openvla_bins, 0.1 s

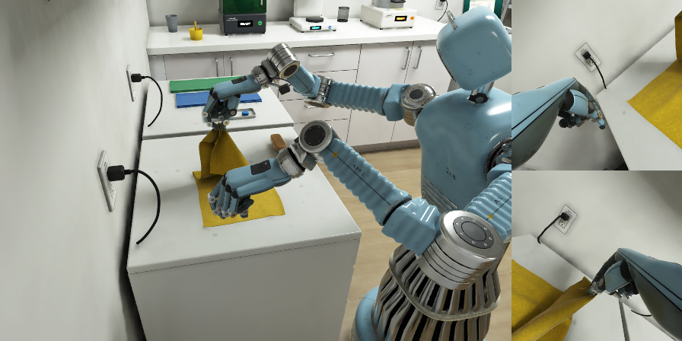R -104 -126 994, -14 85 51, -97 -1 -25, 0, tips 18 76 127, 18 92 126, 7 68 80, -9 64 58, -22 63 51. L -48 91 786, -7 84 54, 99 0 12, 6, tips 17 -67 126, 16 -110 127, 6 -69 81, -9 -63 72, -21 -61 63. Camera 600, 0 -84 -54

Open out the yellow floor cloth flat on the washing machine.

126 130 145 128 127 129 0 128 128 128 128 128 128 128 128 128 128 128 128 128 128 128 124 128 133 128 126 125 15 128 128 128 128 128 128 128 128 128 128 128 128 128 128 128
